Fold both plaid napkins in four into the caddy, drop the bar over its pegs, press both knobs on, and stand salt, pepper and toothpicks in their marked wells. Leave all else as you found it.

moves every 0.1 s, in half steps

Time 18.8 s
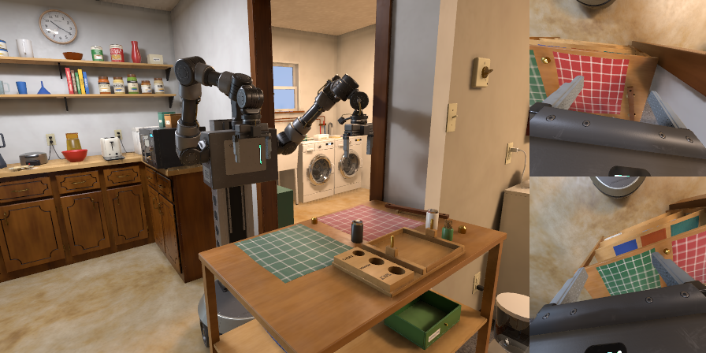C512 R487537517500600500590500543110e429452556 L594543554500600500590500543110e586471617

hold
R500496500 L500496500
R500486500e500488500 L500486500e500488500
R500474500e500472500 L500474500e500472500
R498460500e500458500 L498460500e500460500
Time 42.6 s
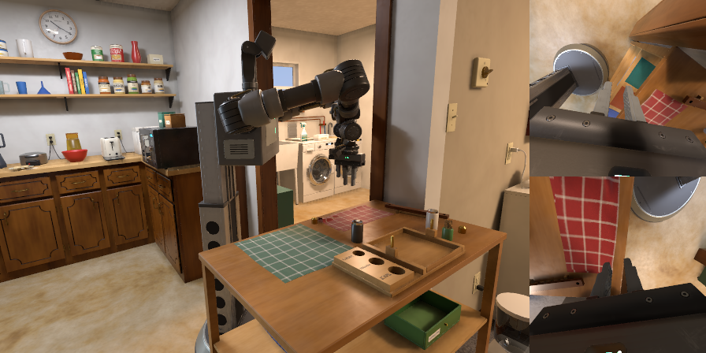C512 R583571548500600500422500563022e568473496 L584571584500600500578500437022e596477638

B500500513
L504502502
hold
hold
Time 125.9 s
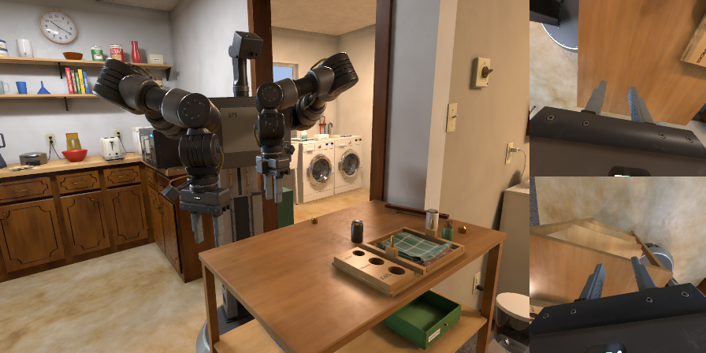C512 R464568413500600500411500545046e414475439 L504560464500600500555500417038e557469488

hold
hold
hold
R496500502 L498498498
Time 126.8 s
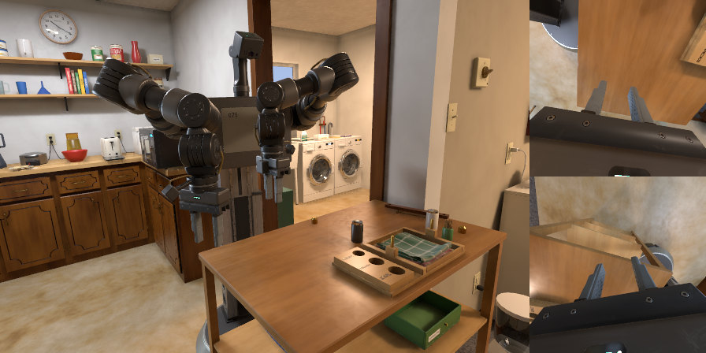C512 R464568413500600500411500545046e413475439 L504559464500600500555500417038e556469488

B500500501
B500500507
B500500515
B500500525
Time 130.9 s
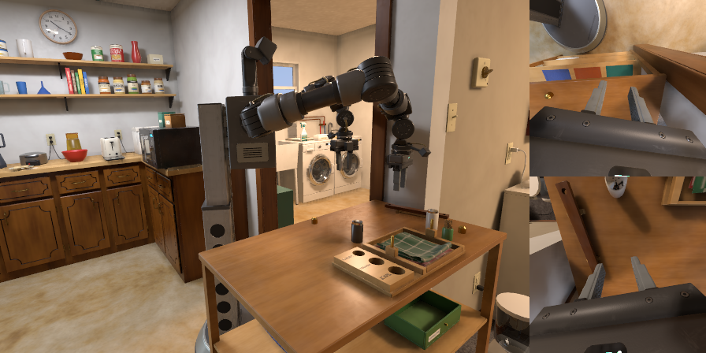C512 R621569515500600501431500428046e580476475 L583559568500600500596500528038e576470625

R587546509500502500500
R598550510
R593548508
R577540506498502498500
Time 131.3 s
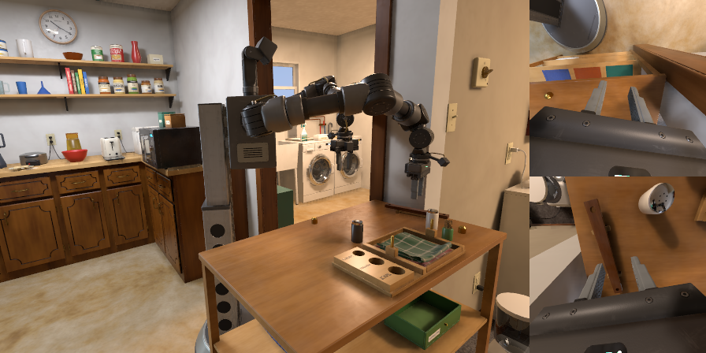C512 R640579517499600501430500428046e587487491 L583560568500600500596500528038e576470625

R545522503
R518508502
hold
hold
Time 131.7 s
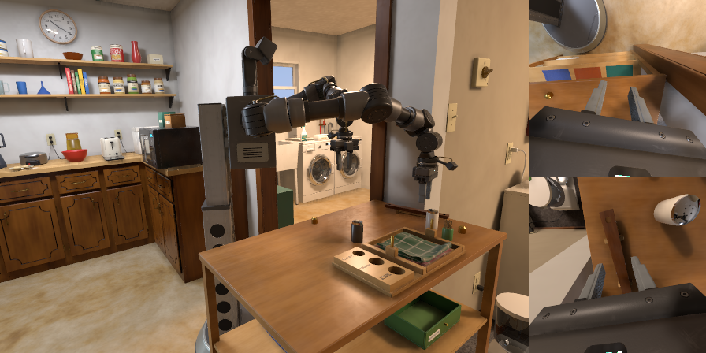C512 R645582517500600500430499429046e588492500 L583559568500600500596500528038e576469625

hold
hold
hold
R500500504
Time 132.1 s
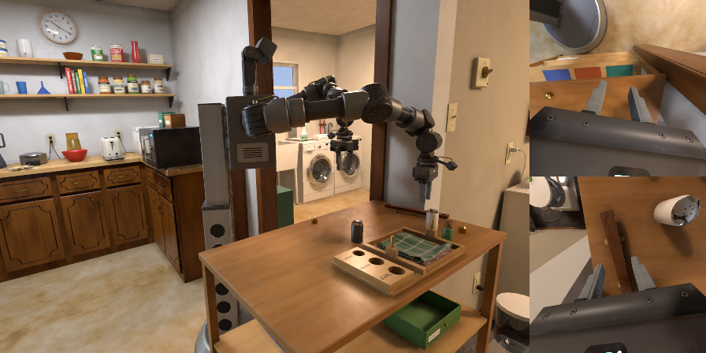C512 R645582517500600500430500429046e588492499 L583560568500600500596500528038e576470625

R502500504
hold
hold
R500498500
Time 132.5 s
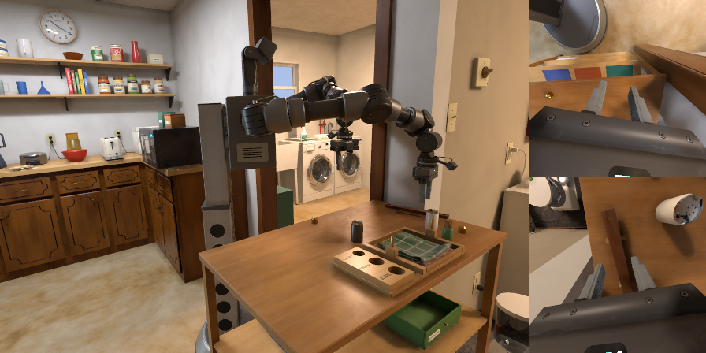C512 R646582518500600500430500429046e588492500 L583560568500600500596500528038e576470625

hold
R498504500
R496528500
R494552501
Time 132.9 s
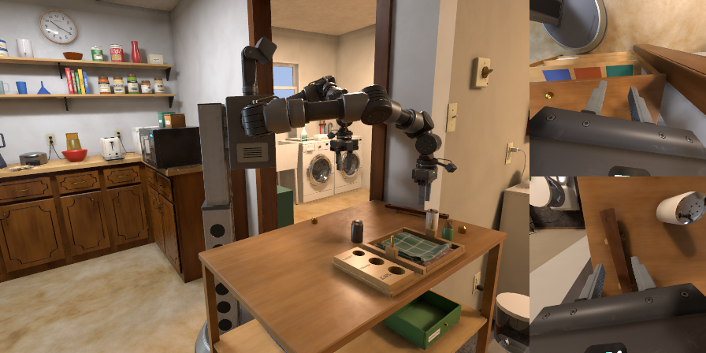C512 R645585518500600500430500429046e589493500 L583559568500600500596500528038e576470625

R496562498502498500500e500552496
R498558498e504554500
R498538498e498538500
hold
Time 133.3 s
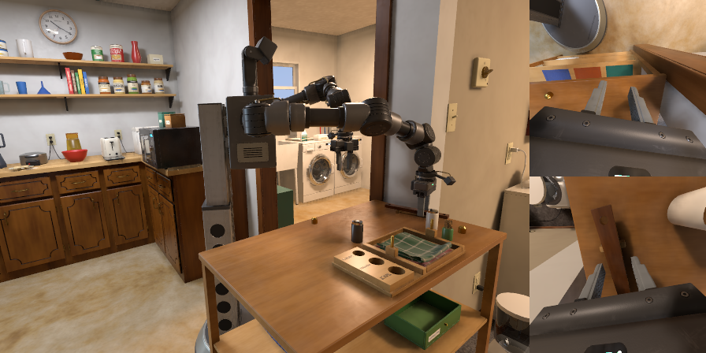C512 R645595517500600501430500428046e589502500 L583560568500600500596500528038e576469625

hold
R500498500500502498460
R500500500500502500460
R500500500500500500460
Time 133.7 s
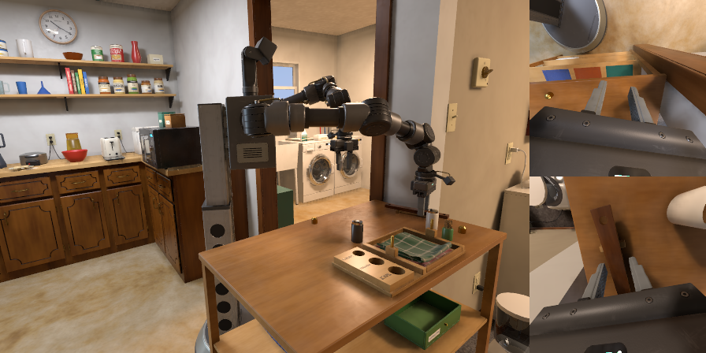C512 R645595518500600501430501429032e589503500 L583559568500600500596500528038e576470625

R500500500500498500461
hold
hold
hold
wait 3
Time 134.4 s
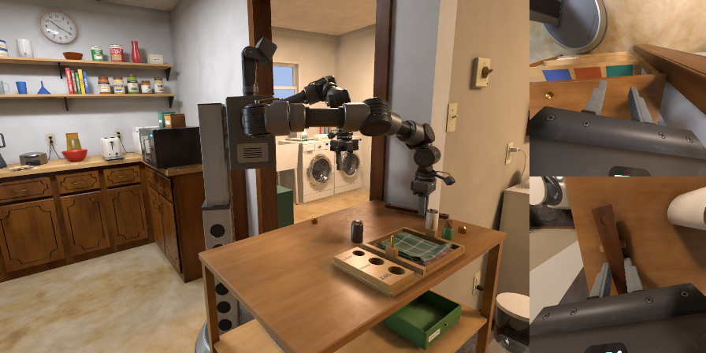C512 R645595517500600501430501428023e589503500 L583560568500600500596500528038e576470625

R500468502
R500436500
R498410496500498500500
R491412489500494502500
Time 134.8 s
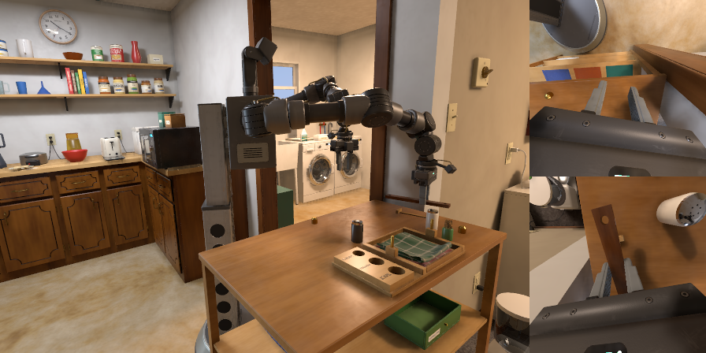C512 R645582517501600500431501428023e588495497 L583560568500600500596500528038e576470625

R479430468500482500500
R468454447500470500500
R461478432500464502500
R458490428500462502500
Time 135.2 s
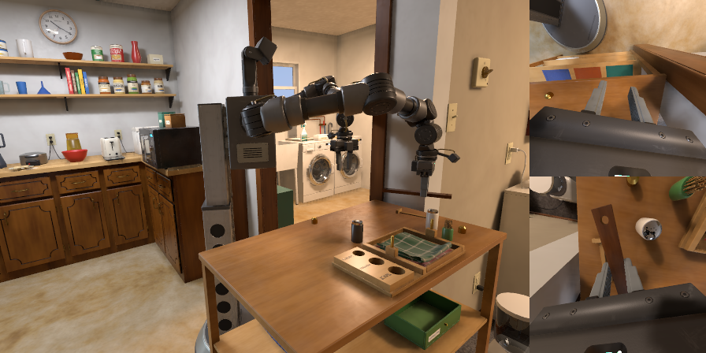C512 R639574506500600500447500415023e585485484 L583560568500600500596500528038e576470625

R456496428500460500500
R459496432500460500500
R458496430500462500500
R458496430500462502500
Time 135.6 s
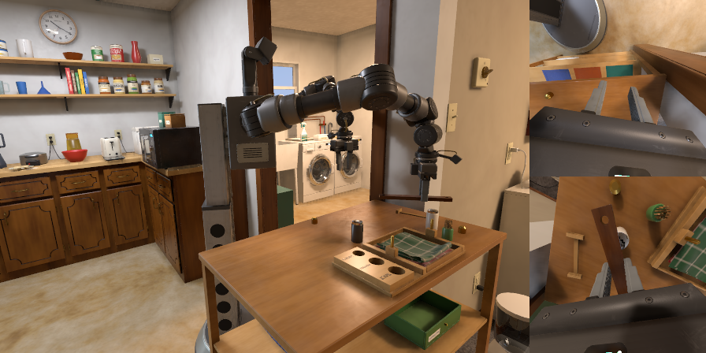C512 R630573492501600500472501404023e579481468 L583560568500600500596500528038e576470625

R458496430500462500500e465494433
R458496428500460500500
R456496428500460500500
R456498430500460500500e457500438
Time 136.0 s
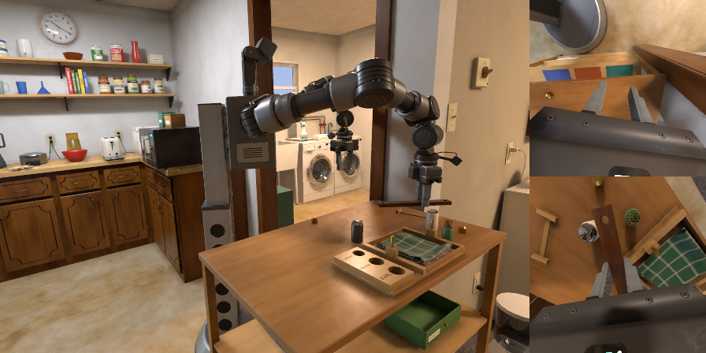C512 R622572478500600501500501400023e571480455 L583560568500600500596500528038e576470625

R459496432500462500500e457508440
R458496430498462502500
R458496430498462502500
R458498430500460500500
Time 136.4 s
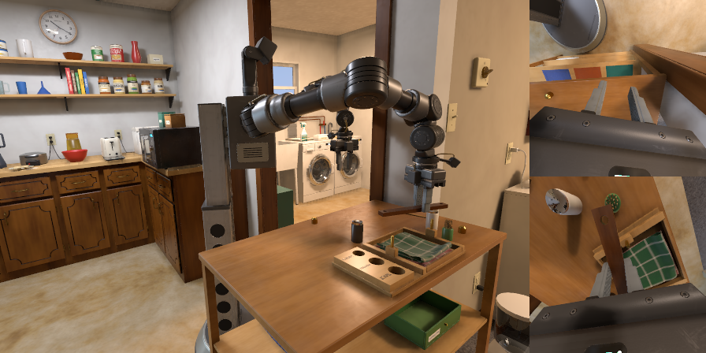C512 R614572464500600500526500403023e563480443 L583560568500600500596500528038e576469625

R459498432500462500500
R461500434500462500500
R471514451500464500500
R483526470500468500500e482526478
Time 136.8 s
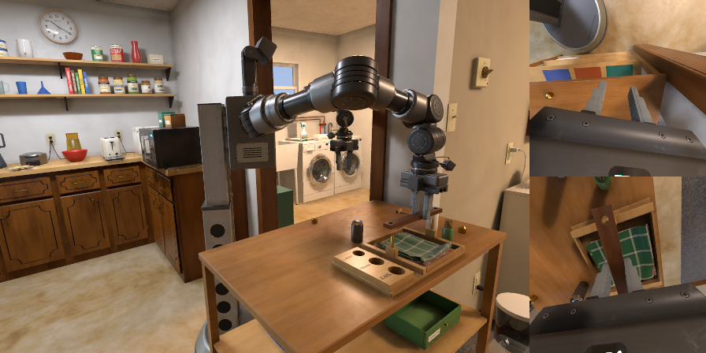C512 R607574452500600501550501414023e554481435 L583559568500600500596500528038e576470625

R491522487498480500500
R498510496
R500500500500500500500
hold
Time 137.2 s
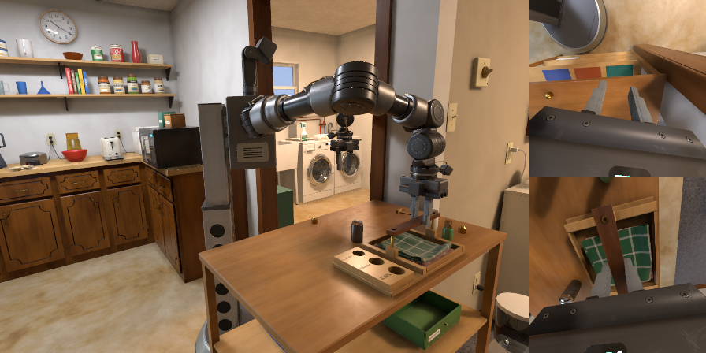C512 R607576451500600500555500417023e553484433 L583560568500600500596500528038e576469625

hold
R498502502
R498506504
R498514504
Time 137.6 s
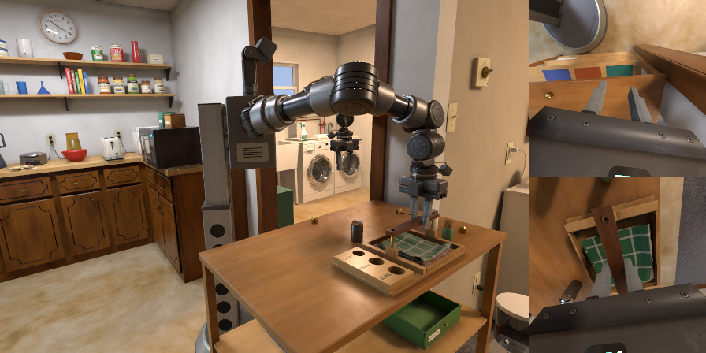C512 R607577451500600500555500417023e553484433 L583560568500600500596500528038e576469625

R498522502
R500530500
R500530500
R500532500e504528498
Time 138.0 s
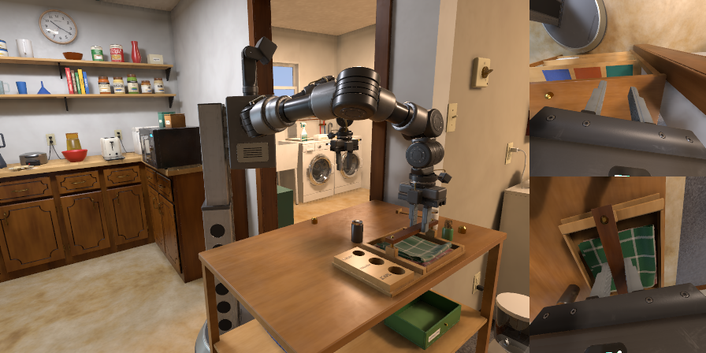C512 R606582451500600500555500417023e554487433 L583559568500600500596500528038e576469625

R500528500e502526498
R498518500e502516500
Re500504500
hold
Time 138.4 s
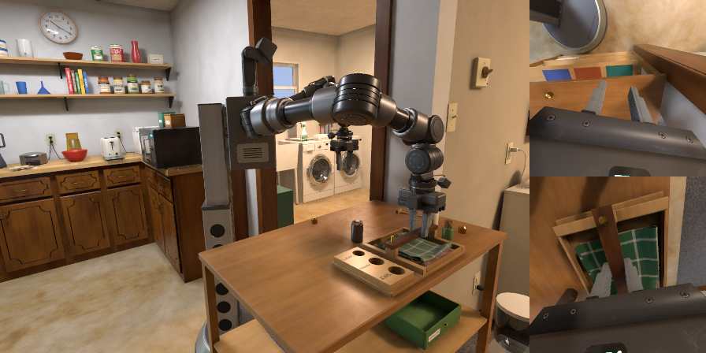C512 R606586451500600500555500416023e554490433 L583559568500600500596500528038e576470625

hold
R500500500
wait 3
R500500500
hold
hold
R500500500500500500517
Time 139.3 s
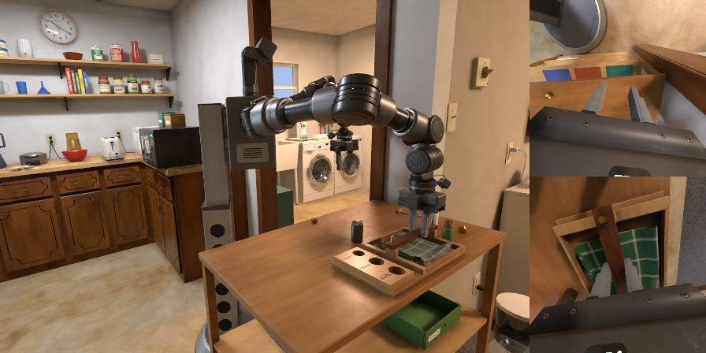C512 R606586451500600500555500416023e554490433 L583559568500600500596500528038e576470625

hold
hold
hold
R500484500
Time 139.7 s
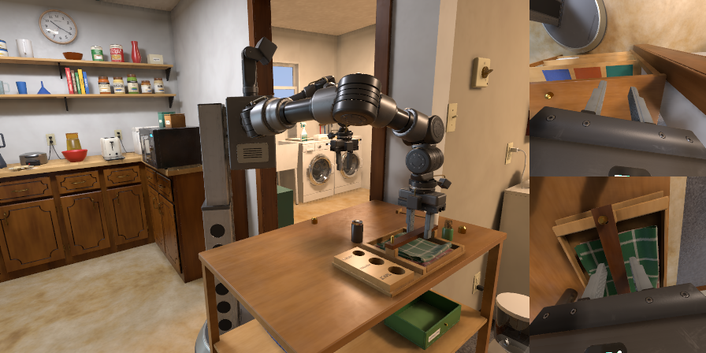C512 R606586451500600500555500416040e554490433 L583560568500600500596500528038e576470625

R500456500
R500434502
R500428502
R500444502
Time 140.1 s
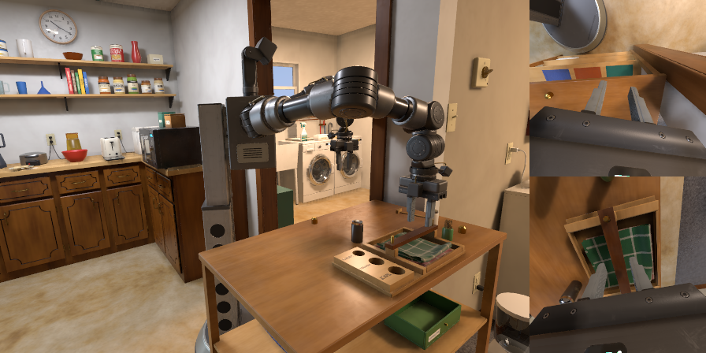C512 R606575451500600500555500416040e552485433 L583559568500600500596500528038e576470625

R500470500
hold
hold
R500500500 L500498500
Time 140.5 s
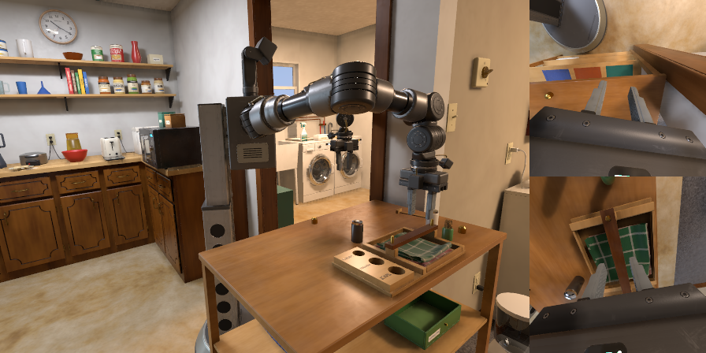C512 R607571451500600500555500416040e552484433 L583560568500600500596500528038e576470625

R500492502e500492500 L500492500e500492500
R500478502e500478500 L500478502e500478500
R500462500e500464500 L500464502e500464500
R498450500e498456498 L498450500e498454500
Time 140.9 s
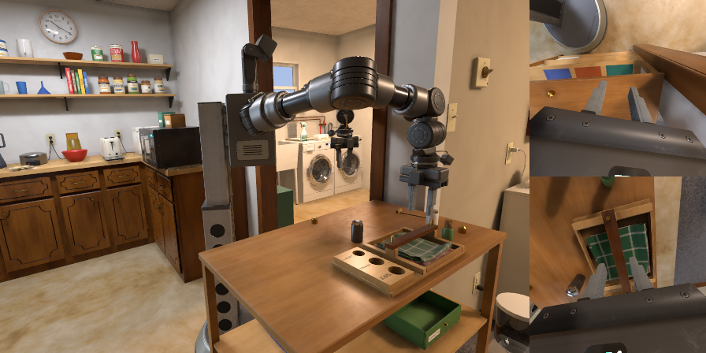C512 R607569451500600500555500416040e552480433 L583557568500600500596500528038e575466625

R498448500e498454498 L498448500e498452500
R500450500e498454500 L498450500e498452500
R500458500e500458500 L500458500e500458500
R500460502e500458500 L500460500e502460500
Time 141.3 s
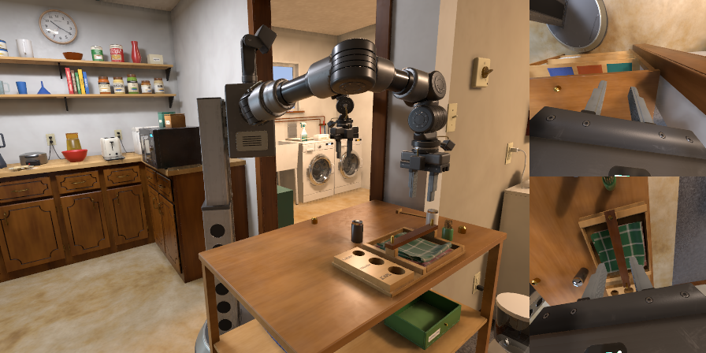C512 R606557451500600500555500416040e552471433 L583546568500600500596500528038e575456625

R500458502e500456500 L500458500e502458500
R500454500e500454500 L500454500e500454500
R498454500e500456500 L500456502e500456500
R498454500e500456500 L500456502e500456500
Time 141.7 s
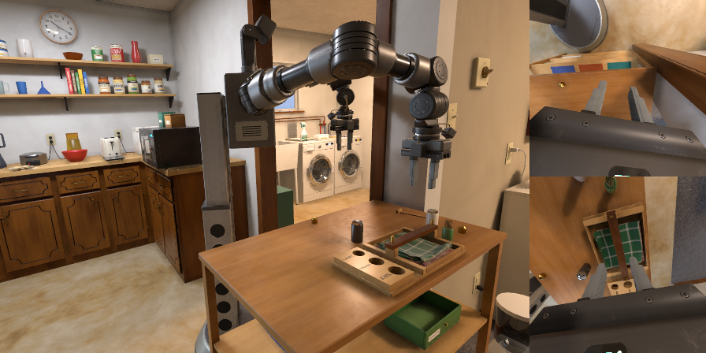C512 R606549451500600500555500416040e552462433 L583537568500600500596500528038e575447625

R500458500e500456500 L500458500e500458500
R500468500e502462500 L500466500e502464498
R500482500e502476500 L500482500e504480498
Le502492500
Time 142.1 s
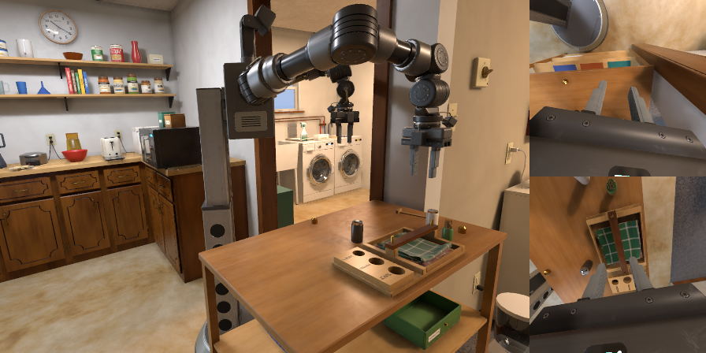C512 R606542451500600500555500416040e552455433 L583530568500600500596500528038e576440625

R500500500
hold
hold
hold
B500500498
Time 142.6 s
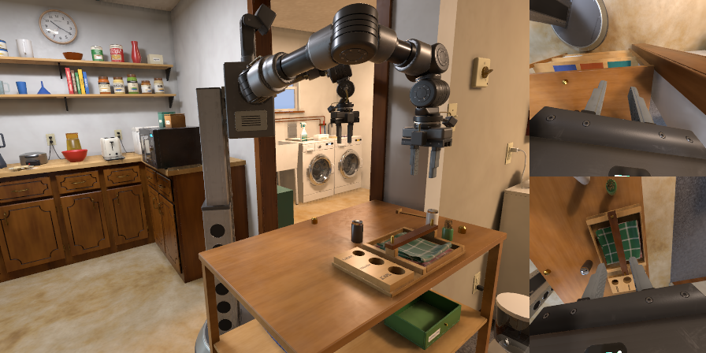C512 R606542451500600500555500416040e552455432 L583530568500600500596500528038e576440625

B500500489
B500500472
R498500496 B500500455
L497498492 B500500442
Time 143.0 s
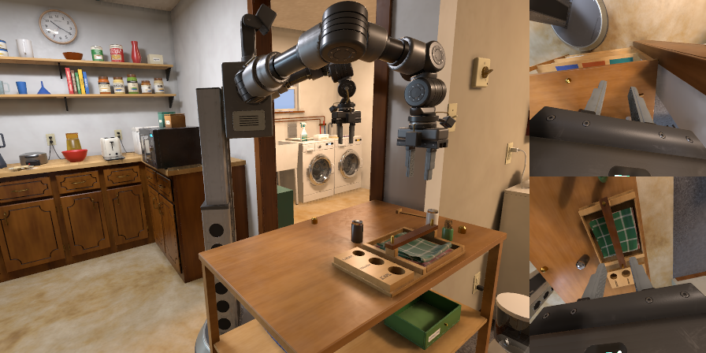C512 R598542443499600500549500413040e542455427 L583530560500600499598501521038e579440618

R495502492 B500500434
R496500496 B500500431
R498498500500502500500 B500500432
B500500440
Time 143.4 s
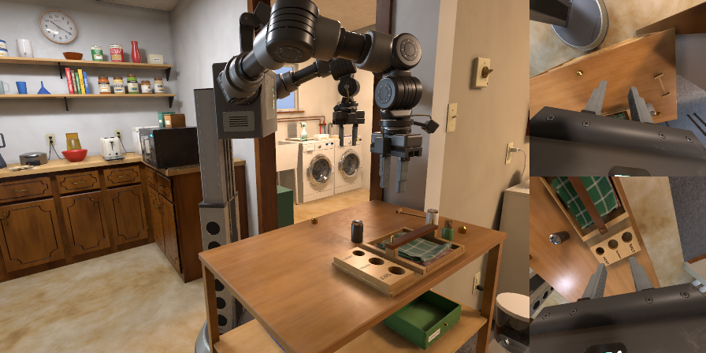C512 R569542419500600501530501405040e512455416 L578530537500600500600500501038e587440595

B500500451
R502498504 L500500504 B500500466
R502500504 B500500484
R507500505500498500500 L503500506
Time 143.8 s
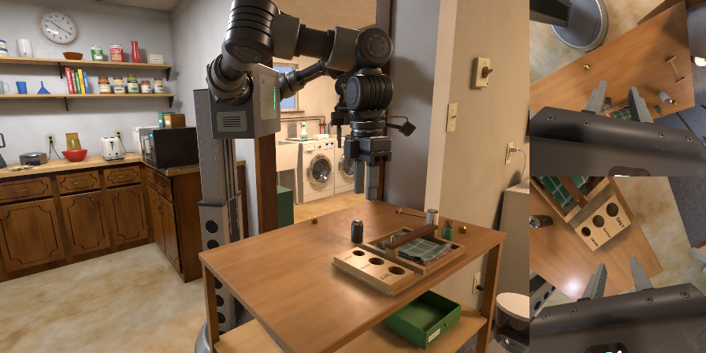C512 R553542410500600501519501402040e495455413 L574530526500600500600500490038e589440583

hold
hold
hold
hold
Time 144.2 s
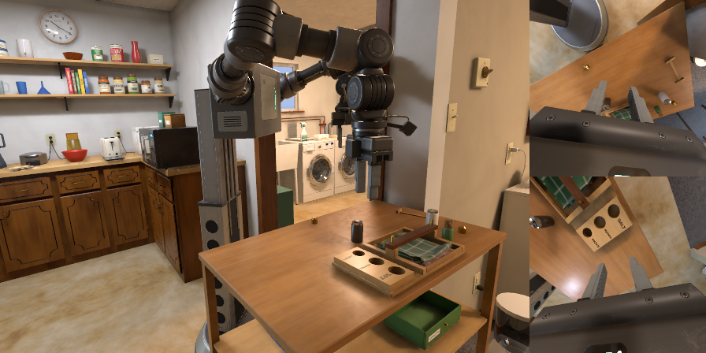C512 R554542411500600500520501402040e496455413 L575530528500600500600500491038e589440584

R494516535 L503500532
R492532575 L513500567
R491542604 L520500598
R493540609 L522500608
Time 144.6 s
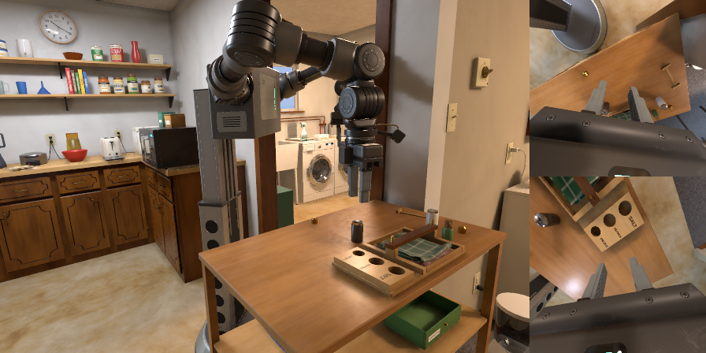C512 R552547419500600501520501402040e496457413 L576530535500600500600500491038e593440594

R489542608 L522500612e529492600
R487546606 L519498607
R487546602e546514515 L518498595
R489546604e556518520 L514500579
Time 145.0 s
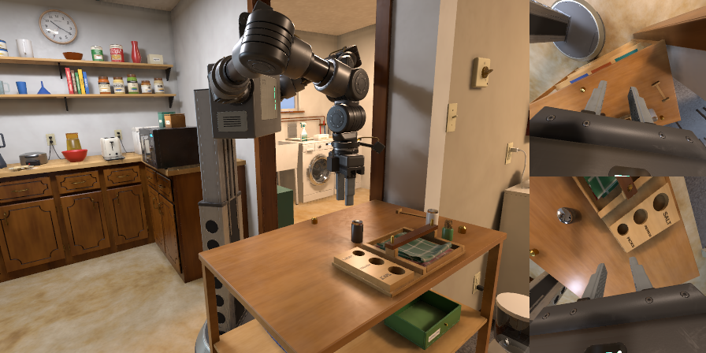C512 R550557443500600500520500402040e504461415 L580530559500600499600500491038e598439614

R489544604 L509500551
R489544606
R487546604 L500502502502500500500
R489546602 L500500496
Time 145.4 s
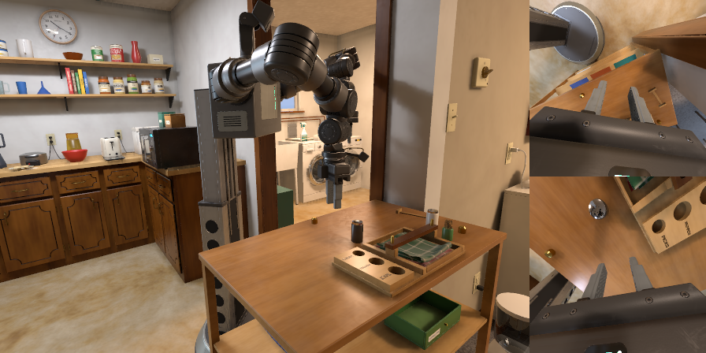C512 R547566464500600500520500402040e517467421 L581530566500600500600500491038e599439620

R489546602
R489544604e585538563
R489544606
R489544606
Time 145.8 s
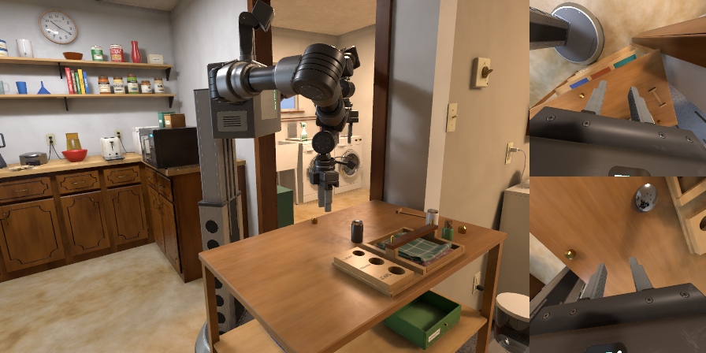C512 R545574482500600500520500402040e534475433 L581530565500600500600500491038e599439620

R487546606500500500500
R487544604
R488542600
R489538590
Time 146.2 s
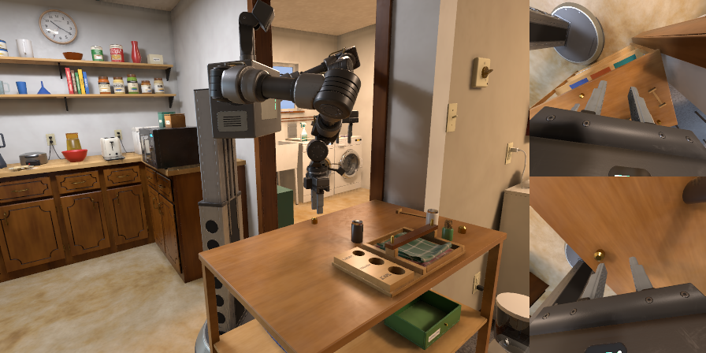C512 R542584505500600500520500402040e548487452 L581530566500600500600500491038e599439620

R494524559
R497510524
hold
hold
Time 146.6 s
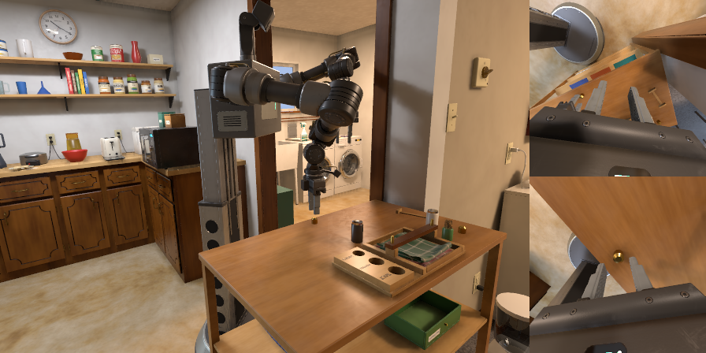C512 R542587513500600500520500402040e551491459 L582530566500600500600500491038e599439620

hold
hold
hold
L500500504
